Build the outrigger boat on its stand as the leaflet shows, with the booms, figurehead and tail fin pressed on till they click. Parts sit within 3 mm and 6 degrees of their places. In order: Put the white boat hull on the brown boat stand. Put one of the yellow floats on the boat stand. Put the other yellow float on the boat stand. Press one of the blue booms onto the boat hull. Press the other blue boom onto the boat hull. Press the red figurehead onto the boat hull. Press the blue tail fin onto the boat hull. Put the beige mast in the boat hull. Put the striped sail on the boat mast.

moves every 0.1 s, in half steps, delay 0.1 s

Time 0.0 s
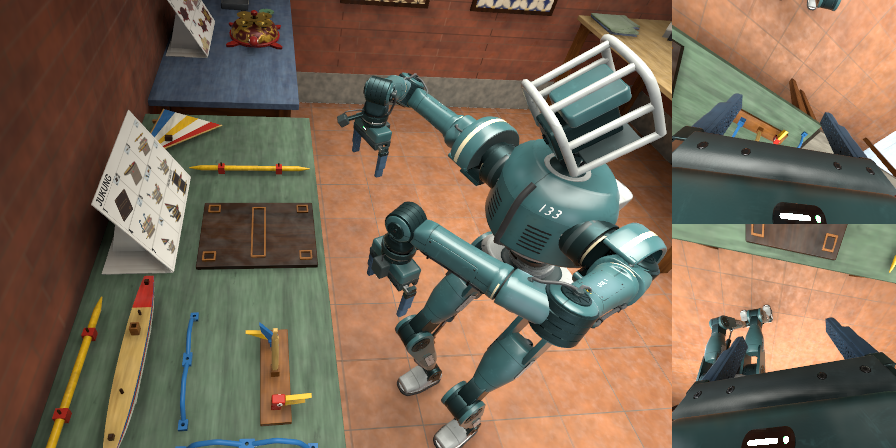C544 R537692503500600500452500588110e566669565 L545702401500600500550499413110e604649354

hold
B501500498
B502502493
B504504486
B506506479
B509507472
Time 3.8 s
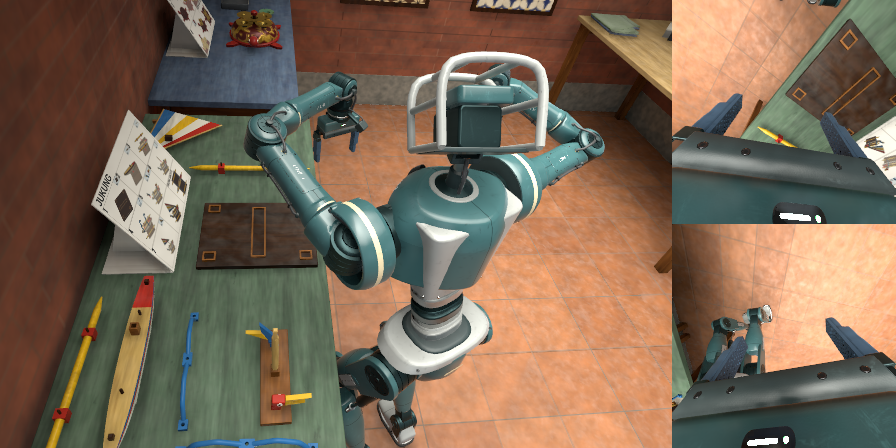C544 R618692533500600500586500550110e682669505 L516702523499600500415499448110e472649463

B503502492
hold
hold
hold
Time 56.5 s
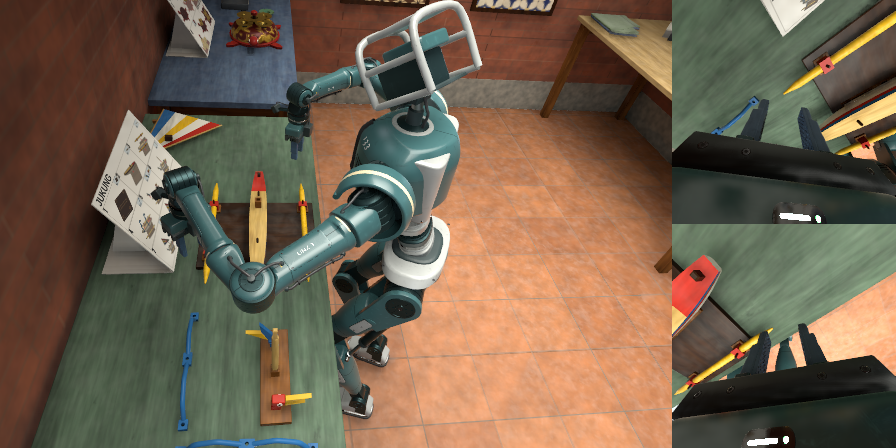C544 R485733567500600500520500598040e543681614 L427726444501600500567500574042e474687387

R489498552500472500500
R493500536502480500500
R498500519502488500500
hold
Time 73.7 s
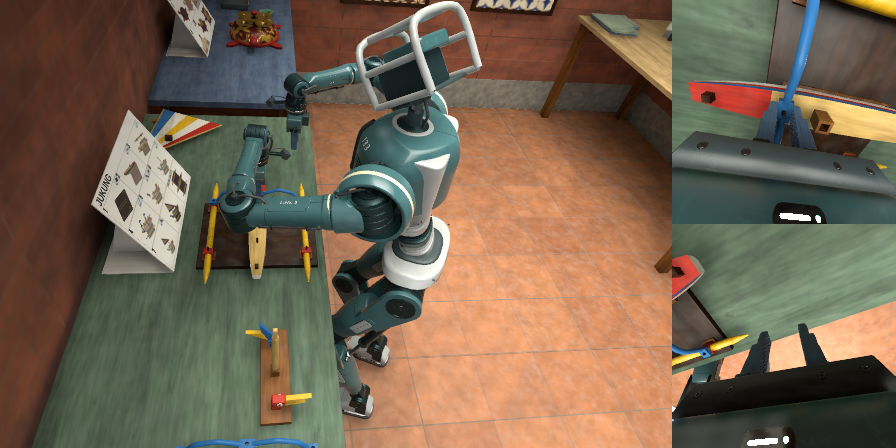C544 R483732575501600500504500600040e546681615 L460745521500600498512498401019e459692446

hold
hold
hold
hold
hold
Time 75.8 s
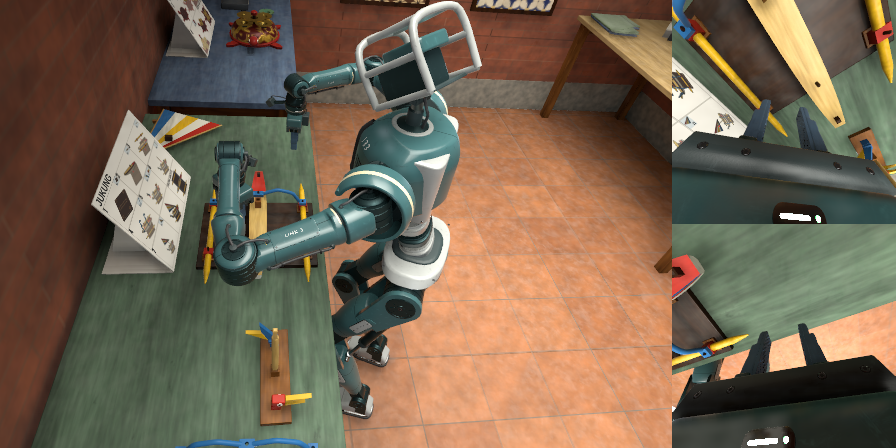C544 R483732575501600500504500600040e546681615 L449727472500600501580500440038e466684398

L486494423498462498500
L486494423498462500500
L486494423500462500503
L487492423500462500500
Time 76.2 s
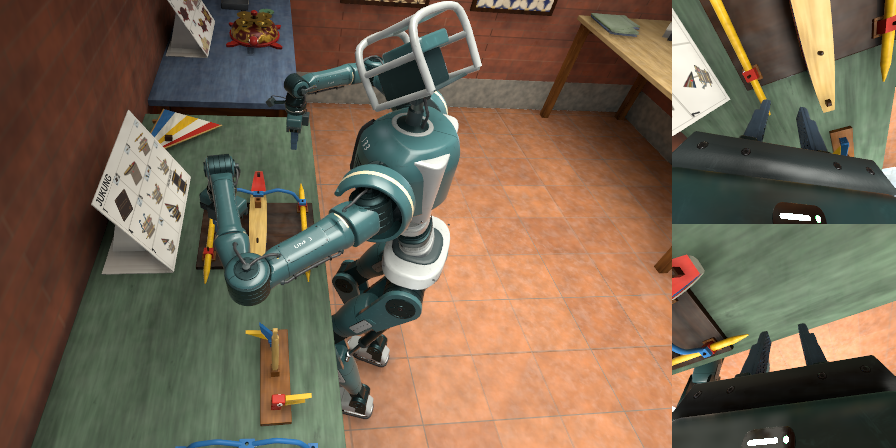C544 R483733575501600500504500600040e546681615 L446726455501600500593499464041e474682386

L487494423500464500495
L488494425498464500500
L488494425498462500500
L490494424500462500500
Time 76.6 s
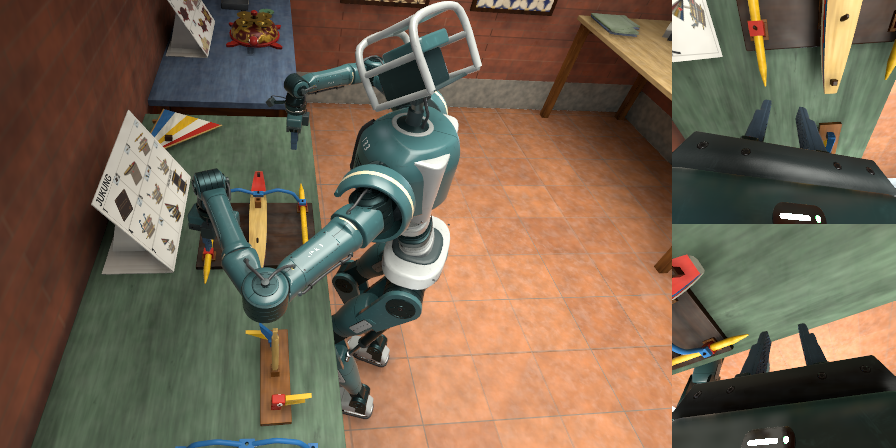C544 R483733575501600500504500600040e546681615 L443724439501600500600499491036e483679376

L492496424500462500500
L492496424500462498500
L494496426500462498500
L496496425500462500500
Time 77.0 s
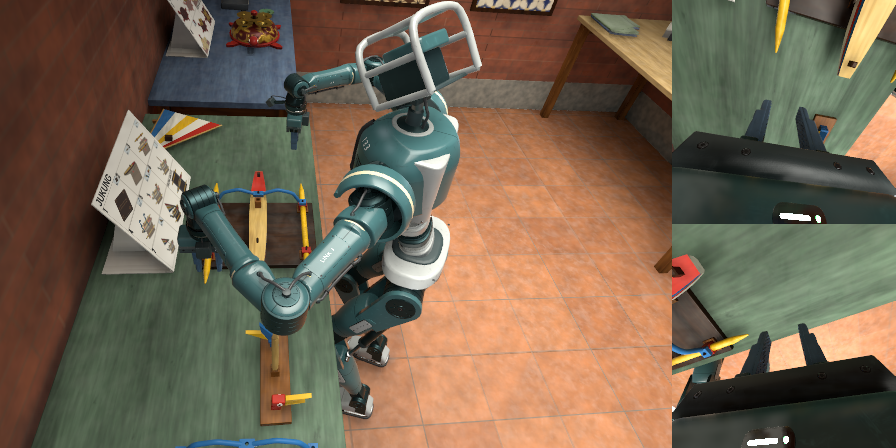C544 R483733575501600500504500600040e546681615 L441723423501600501598499519036e493676369

L500498424498464500500
L502498422498464500504
L506500421500462500500
L508500423500462500497
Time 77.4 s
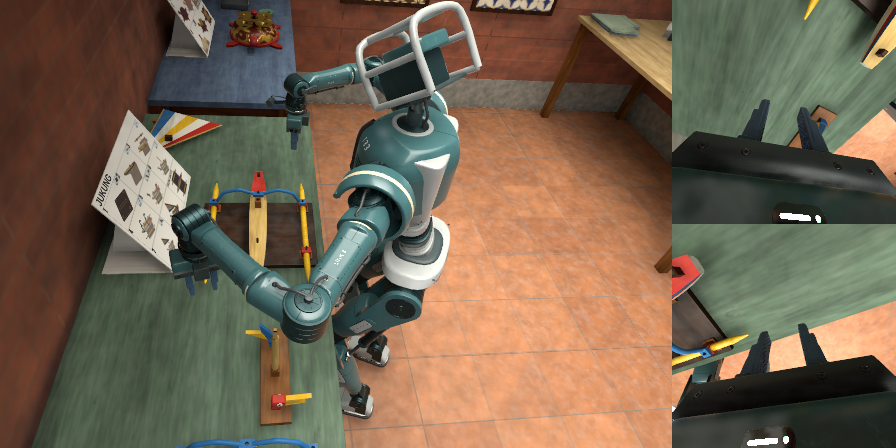C544 R483733575501600500504500600040e546681615 L441723407501600501589499545040e503673363

L512502422500462500500
L512504422500462500500
L515506419498462500500
L518510421498464500500
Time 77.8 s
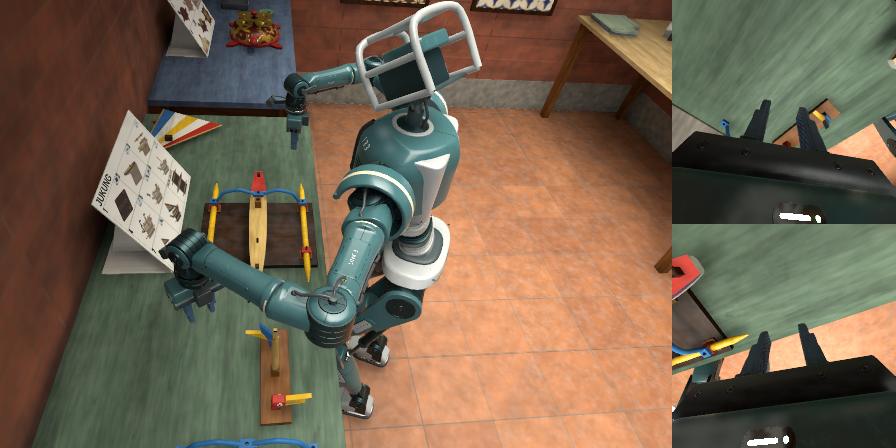C544 R483733575501600500504500600040e546681615 L444724388500600501571499570037e513668360

L518512421500462500500
L518512421500462500500e537492492
L520514422500462500500
L522514424500464500500
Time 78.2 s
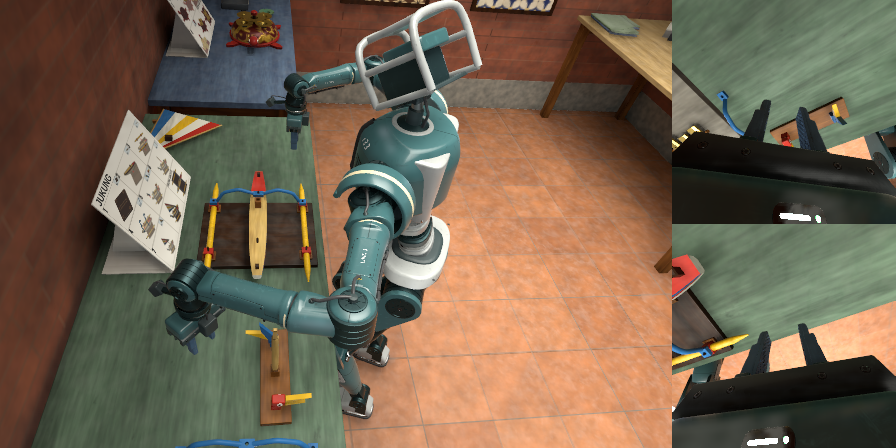C544 R483732575501600500504500600040e546680615 L447726373500600501552499585037e522666358

L527518425500462498500
L527516427498462500500
L529522426498462500500
L535526425500464500500
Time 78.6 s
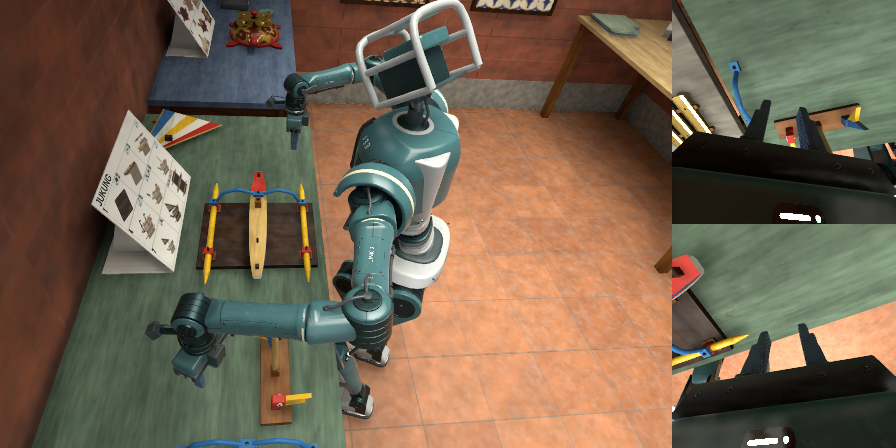C544 R483733575501600500504500600040e546680615 L453730357500600501527499596037e528663358

L548536428500466500500
L561544434500468500500
L571550440500470500500
L571550448500474500500e542496503
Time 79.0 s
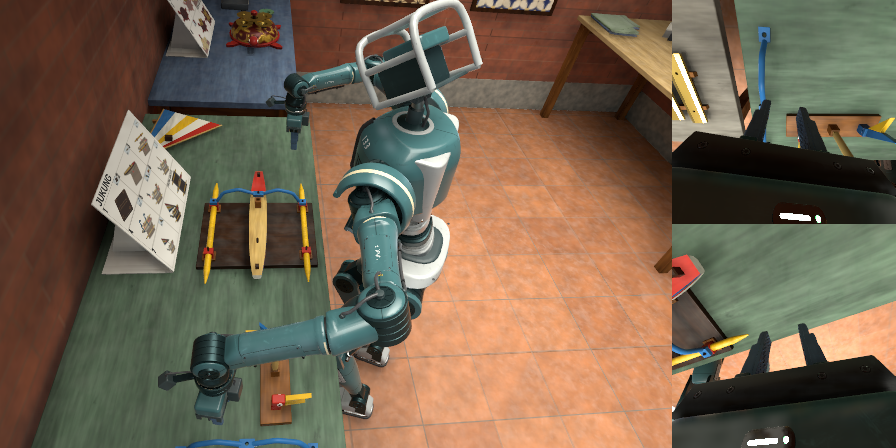C544 R483732575501600500504500600040e546680615 L465739343500600501504499600037e535661358

L559540461498480500500
L540526475498486500500
L522514489
hold
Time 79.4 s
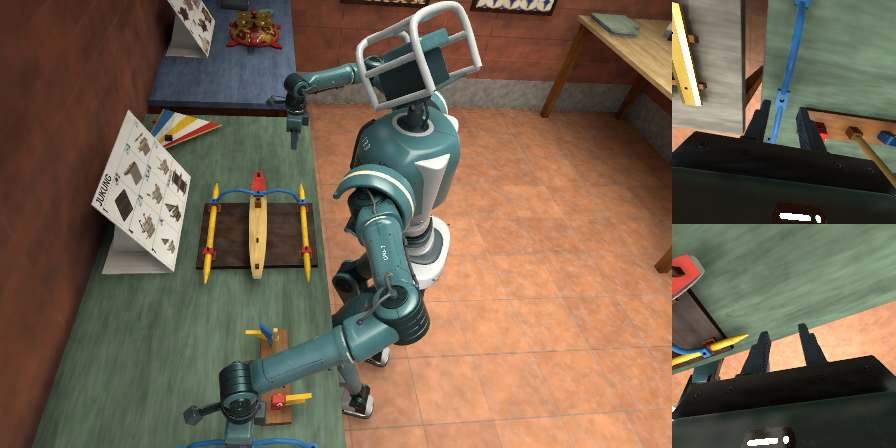C544 R483732575501600500504500600040e546681615 L474745337500600501492499600037e541660359

L500500500
hold
hold
hold
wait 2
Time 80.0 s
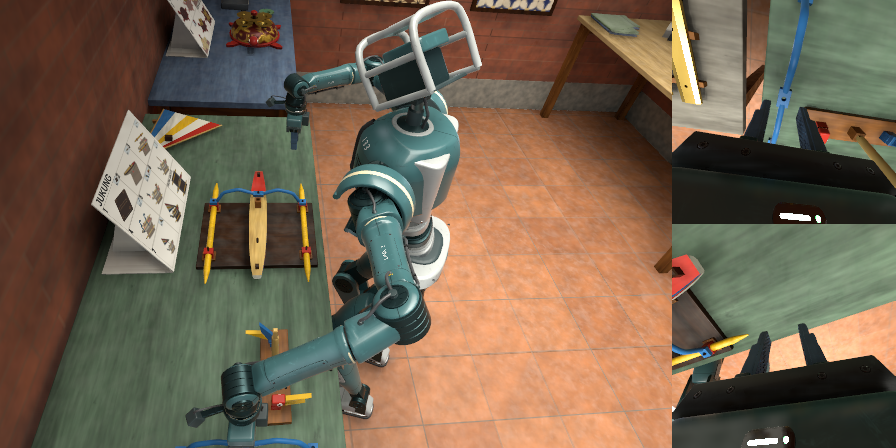C544 R483733575501600500504500600040e546681615 L474745337500600501493499600037e541660359

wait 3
L500512500
L500526500500498500497
L500540500500498500507
L500546500500498500507
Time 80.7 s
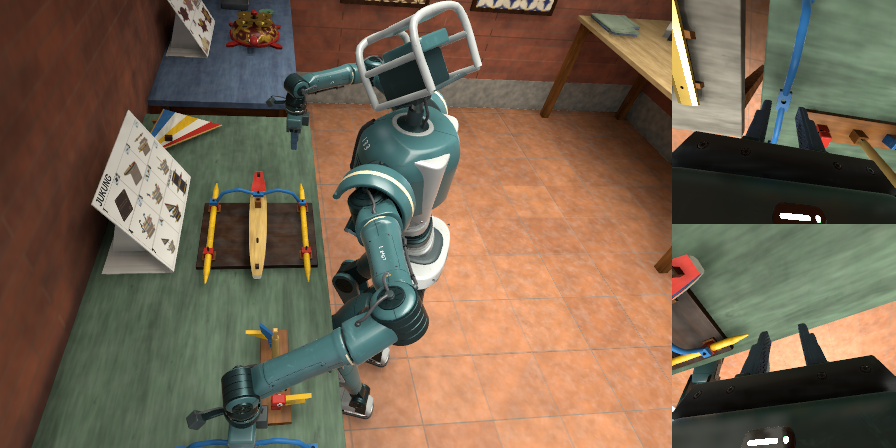C544 R483733575501600500504500600040e546681615 L474752337500600501492499600033e539661358

L500540500
L500526500
L500512500
hold
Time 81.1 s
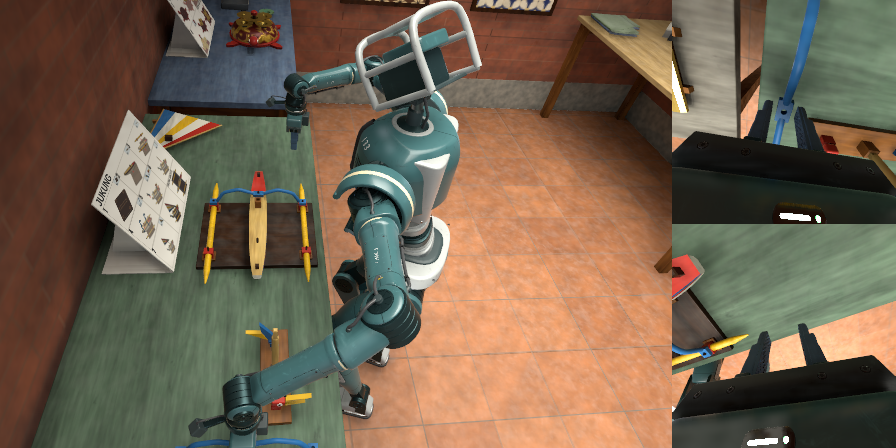C544 R483732575501600500504500600040e546681615 L474756337500600501491499600032e536663358

hold
L500500500
L500500500500500500468
hold
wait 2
